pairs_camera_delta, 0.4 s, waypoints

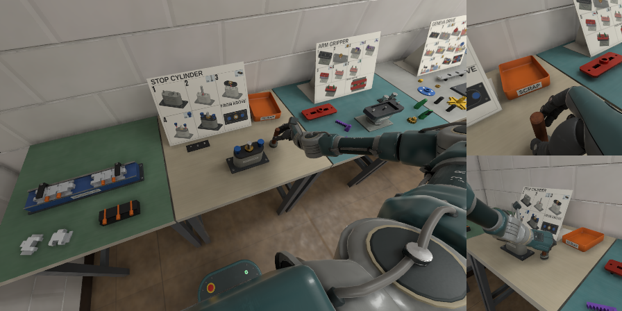R 196 -93 787, -58 14 80, 50 -72 49, 25, tips 16 26 125, 23 66 125, 6 66 126, -10 40 66, -22 39 60. Base. Head -20 55. Camera 671, 0 -57 -82

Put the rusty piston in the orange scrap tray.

position x=+0 y=+0 z=+0 grip=-25 thumb thumb_x=+0 thumb_y=+10 thumb_z=-1 index index_x=+0 index_y=-5 index_z=+0 middle middle_x=+0 middle_y=-8 middle_z=+0 ring ring_x=+0 ring_y=+0 ring_z=+0 little little_x=+0 little_y=+0 little_z=+0 | base forward=+0 left=+0 turn_left=+0.0
